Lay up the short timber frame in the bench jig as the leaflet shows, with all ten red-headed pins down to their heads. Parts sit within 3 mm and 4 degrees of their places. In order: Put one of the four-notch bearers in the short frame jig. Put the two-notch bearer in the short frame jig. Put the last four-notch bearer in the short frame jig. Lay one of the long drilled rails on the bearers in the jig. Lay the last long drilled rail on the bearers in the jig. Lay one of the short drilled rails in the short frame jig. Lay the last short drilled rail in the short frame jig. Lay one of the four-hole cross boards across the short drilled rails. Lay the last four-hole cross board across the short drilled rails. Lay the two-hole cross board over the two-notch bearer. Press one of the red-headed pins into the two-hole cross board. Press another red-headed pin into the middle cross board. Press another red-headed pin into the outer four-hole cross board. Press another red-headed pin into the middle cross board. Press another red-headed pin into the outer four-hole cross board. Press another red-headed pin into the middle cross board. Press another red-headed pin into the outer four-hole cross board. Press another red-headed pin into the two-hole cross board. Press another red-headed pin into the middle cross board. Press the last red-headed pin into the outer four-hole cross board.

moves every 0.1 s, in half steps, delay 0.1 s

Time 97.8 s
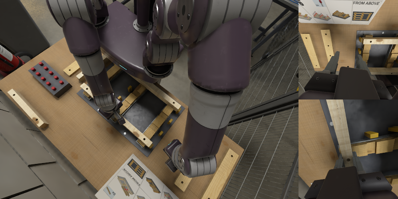C569 R468678297500600501563500577028e461559329 L532638246500600499436501577055e524531295

R500500504
hold
R500488502
R498476502
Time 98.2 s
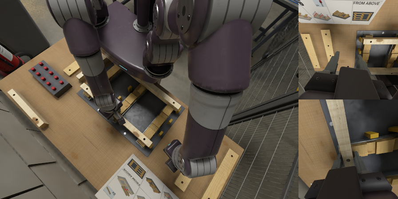C569 R468678297500600501563500577039e461559329 L532639246500600499436501577055e524531295

R494466502
R486460504
R460464505498500500500
R426476506498500502500
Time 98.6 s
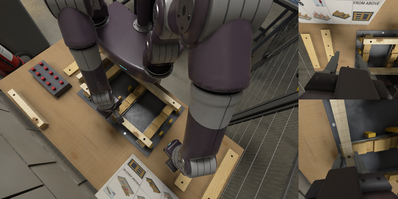C569 R467672297500600501563500577039e460554331 L533639246500600499436501577055e524531295

R402488504498500502505
R392496504498500502500
R388498504498502504500
R388500506498502504500
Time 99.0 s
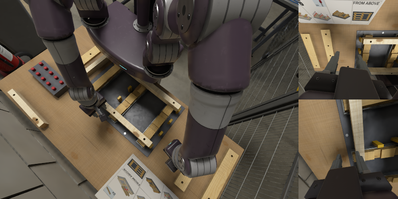C569 R446669298499600499563502577044e444550332 L532638246500600499436501577055e525531295

R388500506496500504500
R388500504496500504500
R388500504
R386500506498502504500
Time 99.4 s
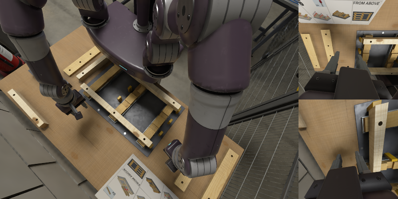C569 R426669298498600497564504577044e433550333 L532638246500600499436501577055e525531295

R386500504496502504500
R388500504496500504500
R388500504496500506500
R386500504
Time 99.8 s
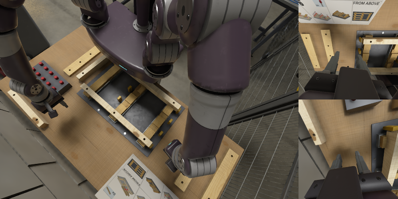C569 R400670299496600495564506576044e416554337 L532638246500600499436501577055e525531295

R386500504498500504500
R386500506498500504500
R390504504496502504500
R394510504496502504500
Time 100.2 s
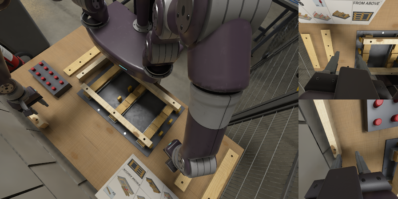C569 R379670299495600493564508576044e406557339 L532638246500600499436501577055e525531295

R408518504
R430528504498500504500
R456532503
R478528502
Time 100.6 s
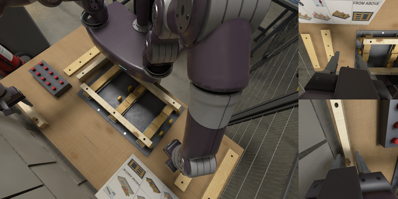C569 R360674300494599492565510576044e396566341 L532638246500600499436501577055e525531295

R492516502
R498506502
hold
hold
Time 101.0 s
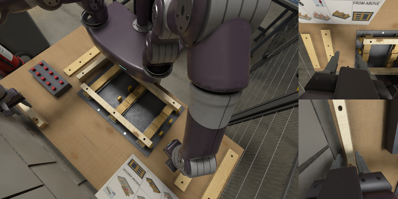C569 R358678300493599492565511576044e394570341 L532638246500600499436501577055e525531295

hold
R500512502
R500528502
R500540502
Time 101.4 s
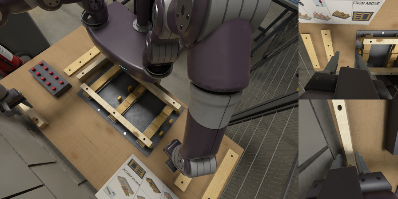C569 R358680300493599492565511576044e394571341 L532638246500600499436501577055e525531295

R500540500
R500532502
R502520502
hold
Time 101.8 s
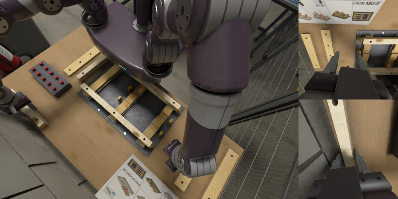C569 R358688300493599492565511576044e393578339 L532638246500600499436501577055e525531295

R500500502
hold
R500498502498500500460
R500498502498500500460
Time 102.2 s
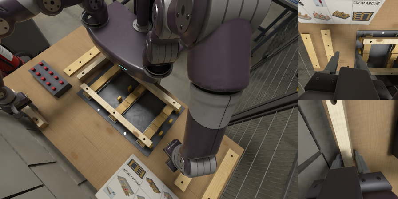C569 R358688300493599491565511576043e393579339 L532638246500600499436501577055e525531295

R500500502500500500470
hold
hold
hold
R502484502
